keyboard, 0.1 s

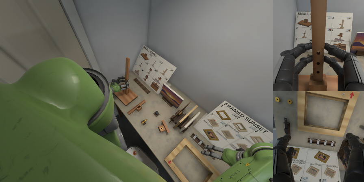R 426 646 10, 0 100 0, -75 0 66, 126, tips 18 -74 147, 18 74 147, -18 74 147, -18 -74 147. L -88 687 579, 72 13 68, 69 0 -73, 21, tips 19 18 146, 18 -19 146, -18 -19 146, -18 18 146. Base. Head 42 55. Camera 856, 0 82 57, 100 0 0

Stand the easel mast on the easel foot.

L> x15 thumb 0 8 5 index 0 -9 9 middle 0 -10 8 ring 0 10 9
